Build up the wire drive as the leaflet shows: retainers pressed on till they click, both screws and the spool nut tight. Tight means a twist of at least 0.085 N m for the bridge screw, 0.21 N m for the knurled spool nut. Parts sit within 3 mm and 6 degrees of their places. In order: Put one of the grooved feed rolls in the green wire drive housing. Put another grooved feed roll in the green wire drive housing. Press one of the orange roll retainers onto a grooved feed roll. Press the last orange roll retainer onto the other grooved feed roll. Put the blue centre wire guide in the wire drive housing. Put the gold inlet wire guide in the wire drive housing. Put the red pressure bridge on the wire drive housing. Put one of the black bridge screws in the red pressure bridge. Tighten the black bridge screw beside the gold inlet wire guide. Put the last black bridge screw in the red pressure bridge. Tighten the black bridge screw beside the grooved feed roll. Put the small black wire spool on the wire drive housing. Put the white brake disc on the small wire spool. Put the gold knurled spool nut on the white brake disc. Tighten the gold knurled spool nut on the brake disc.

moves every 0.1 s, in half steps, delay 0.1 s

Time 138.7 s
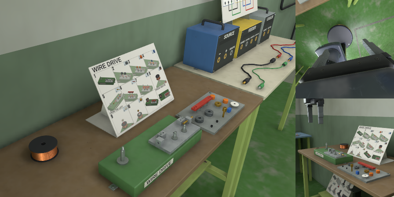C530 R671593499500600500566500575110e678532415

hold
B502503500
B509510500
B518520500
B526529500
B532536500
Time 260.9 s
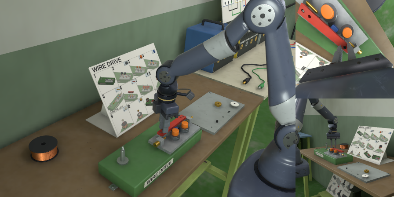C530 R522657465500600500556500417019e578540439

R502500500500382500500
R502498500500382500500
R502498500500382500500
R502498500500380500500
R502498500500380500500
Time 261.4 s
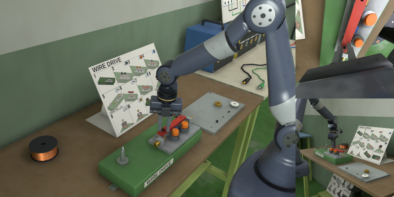C530 R522657465500600500599500514019e579540439

R502498500500380500500
R502500500500382498500
R502500500500380498500
R500498500500382500500
R500498500500382500500
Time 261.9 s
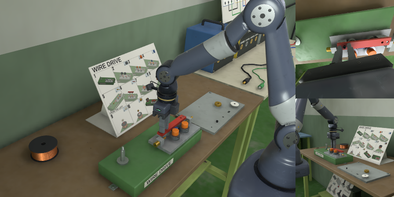C530 R522657465500600500531500595019e578540439

R502498500500380500500
R502498500500380500500
R502498500500382500500
R502500500500380500500
R502500500500378500500
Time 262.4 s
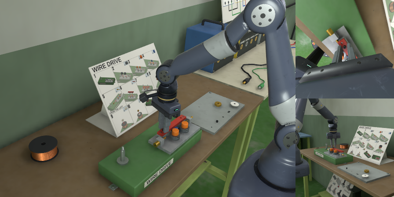C530 R522657465500600500427500569019e578540439

R502498500500380500500
R502498500500382500500
R502498500500382500500
R502498500500380500500
R502498500500380500500
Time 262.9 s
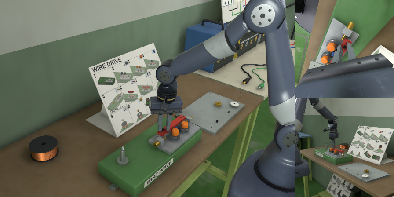C530 R522656465500600500407500464019e578540439

R502498500500388500482
R502500500500430502500
hold
R502500500500498500500
R502500500500508500500
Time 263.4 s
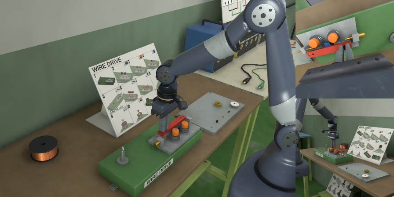C530 R522656465500600500438500422009e579540439

R502500500500546500500
R504500500500590500500
R504500500500610500500
R504500500500614500500
R504500500500612500500
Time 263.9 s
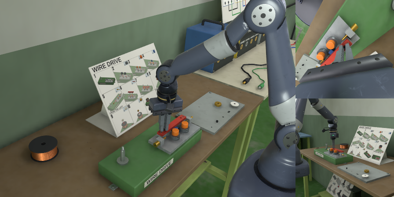C530 R522656465500600500401500488009e579540439

R504500500500610500500
R504500500500612500500
R504500500500612500500
R504500500500612500500
R502500500500614500500
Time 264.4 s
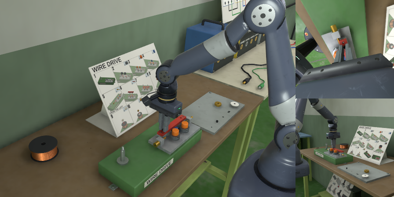C530 R522656465500600500440500580009e579540439

R502500500500612500500
R502500500500610502500
R502500500500614502500
R502500500500614500500
R502500500500612500500
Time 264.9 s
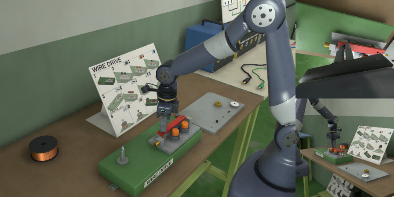C530 R522656465500600500540500591009e578540439

R502498500500612500500
R502498500500610500500
R502498500500612502500
R502498500500612502500
R502498500500614500500
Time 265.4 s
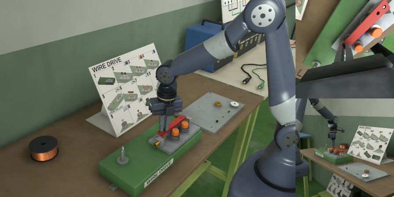C530 R522656465500600500600500510009e579540439

R502498500500612500500
R502496500500612502500
R502496500500612502500
R502496500500614500500
R502496500500616500500
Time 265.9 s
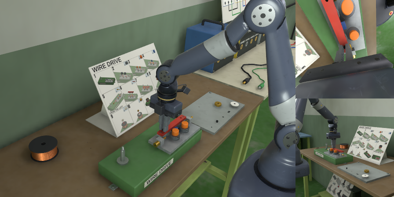C530 R522656465500600500558500419009e579540439

R502496500500612500500
R502496500500590500500
R502496500500566500500
R502498500500546502500
R500498502500530502500
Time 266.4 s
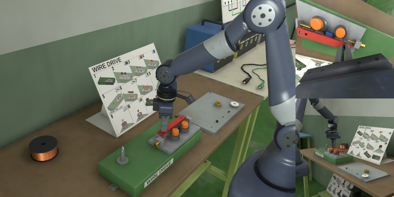C530 R522656465500600500487500401008e579540439

R502498502500518500500
hold
hold
R502498502502500500514
R502498502502500500510
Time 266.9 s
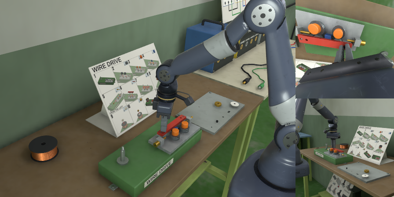C530 R522656466500600500479500402013e579540439

R502498500
hold
R502498498
R502488498
R506478503500496500500
R526474519500476500500
R548478534500456500506
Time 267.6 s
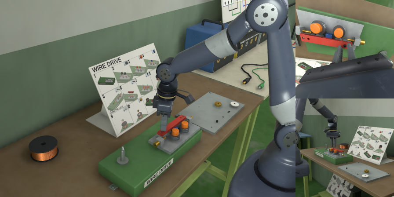C530 R523653466500600501483501401018e582539438

R561486543500446500500
R565494546500440500500
R567500546500438500500
R569502546500440500500
R569506546500438498500
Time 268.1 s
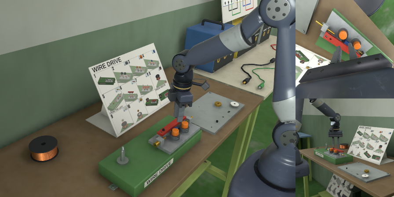C530 R539651478499600500535500406024e592536441

R569510548500438498500
R567514546500438500500
R567516546500438500500
R567516546502438500500
R565518546502438498500
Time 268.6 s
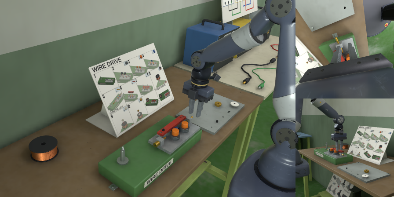C530 R558654491499600500581500441024e597536446

R563522546502438498500
R561526545500438500500
R563528544500438500500
R561532543502440498500
R561538543502444498500
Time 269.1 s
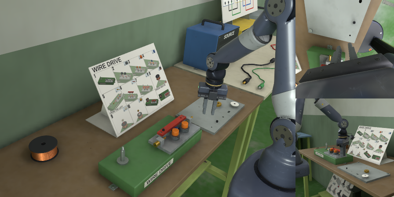C530 R575661504499600500600501495024e600539456

R559544543500452500500
R545540531500472500500
R528532517
R511516507
hold
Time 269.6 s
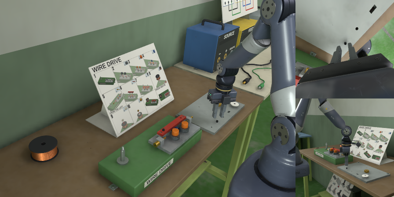C530 R586672512499600499597501524024e601544467

hold
R500498498
hold
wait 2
R498498498
hold
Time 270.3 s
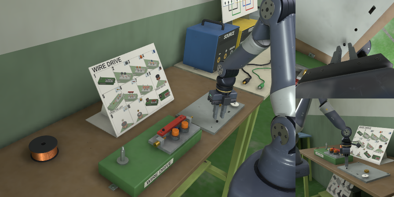C530 R586672512500600500597500523024e601544466

R500500498
hold
hold
R500512500
R500524502
R500526502
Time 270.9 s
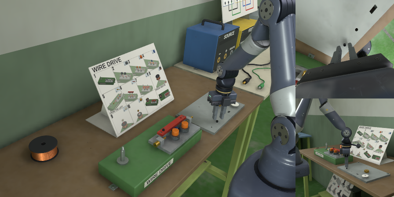C530 R586674512500600500597500523024e601545468

R502522500
R502512498
R500504498
hold
R500500500500500500476
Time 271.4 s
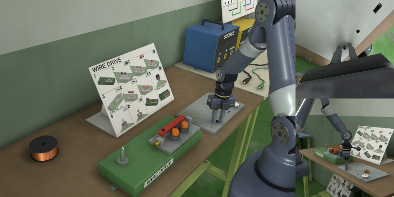C530 R586677512500600500597500523024e600547471

hold
hold
hold
hold
hold
R500478498
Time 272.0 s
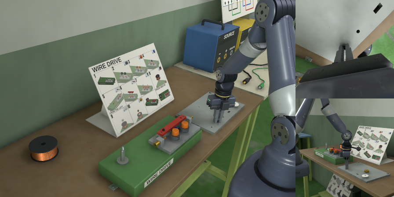C530 R586678512500600500597500523009e600547471

R498458496500498500500
R487446490500480500500
R474442485500456500500
R460446477500436500500
R453452474500426500500
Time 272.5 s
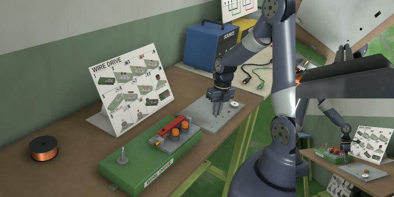C530 R581664509500600500586500551009e601540459

R449456472500420500500
R445460472500418500500
R443466469500418500500
R441468467500418500500
R441472467500418500500
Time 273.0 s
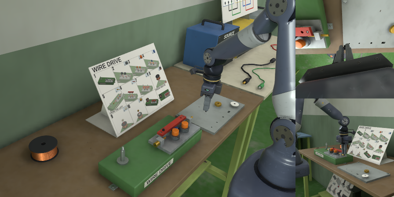C530 R566654501500600501527499596009e598537449

R441478467498420502500
R439480467498420502500
R437484467500420500500
R436490464500424500500
R437496467500432500500
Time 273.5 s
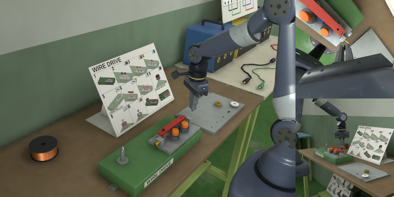C530 R548649492500600500453500588009e594536445

R453504474500458502500
R468510482
R485508492
R496502498
hold
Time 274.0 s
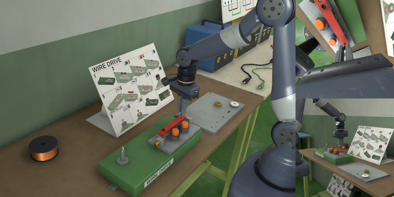C530 R541650487500600500438500578009e590537444

hold
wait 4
R504502502
R504506502
R502510502
R502510500
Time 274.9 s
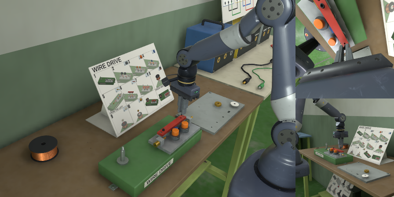C530 R541652488500600500438500578009e589538445

R502508498
R502506498
R500504500
R500504500
R500504500
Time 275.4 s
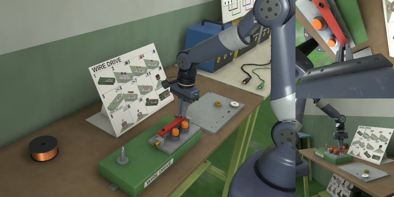C530 R541654488500600500438500578009e588538446

R502504500
R502506500
R502508500
R502510500
R502510500
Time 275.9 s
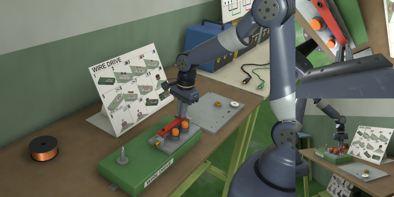C530 R541656488499600500438500578009e587539447

R502508500
R502504500
hold
hold
R502502500500548500500
R502502500500596500500
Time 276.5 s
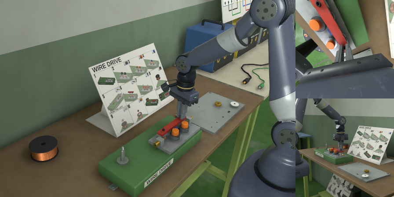C530 R541657488499600500441500581009e587539447

R502502500500612500500
R502502500500616500500
R502500500498618500500
R502500500498618500500
R502500500500616500500
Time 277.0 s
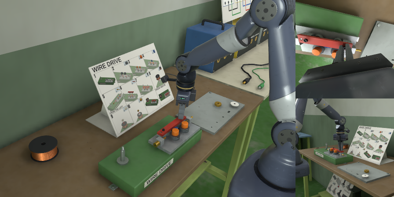C530 R541657488500600500543500591009e587539447

R502500500500614500500
R502500500500616500500
R502500500500616500500
R502500500500614500500
R502500500500614500500
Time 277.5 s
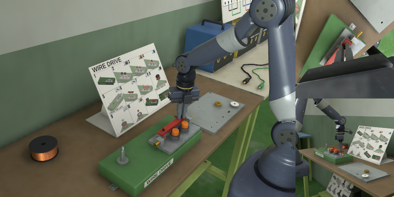C530 R541657488500600500600500506009e586539447

R502500500500616500500
R502500500500616500500
R502500500500616500500
R502500500500614500500
R502500500500614500500
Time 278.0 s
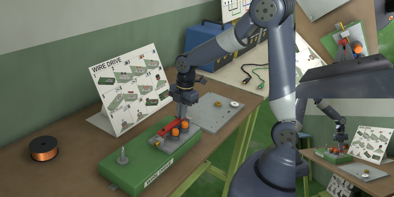C530 R541657488500600500551500414009e586539447

R502500500500614500500
R502500500500614500500
R502500500500608500500
R502500500500568500500
R502500500500524500500
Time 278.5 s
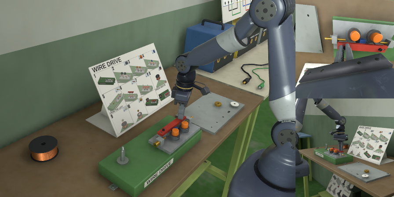C530 R541657488500600500454500411009e587539447

hold
hold
R502500500500500500514
R502500500500500500510
hold
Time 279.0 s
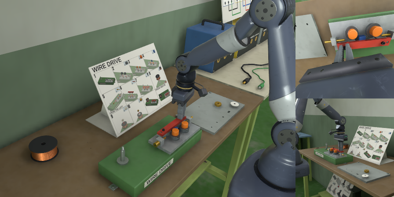C530 R541657488500600500450500413018e586539448

hold
R502498500500490500500
R502498500500450500500
R500498500500406500500
R500500500500386500500
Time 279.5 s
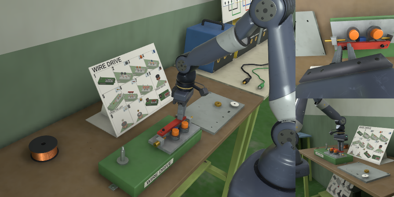C530 R541657488500600500474500404019e586539448

R502500500500380500500
R502498500500380500500
R502498500500380502500
R500500500500380502500
R502500500500380500500
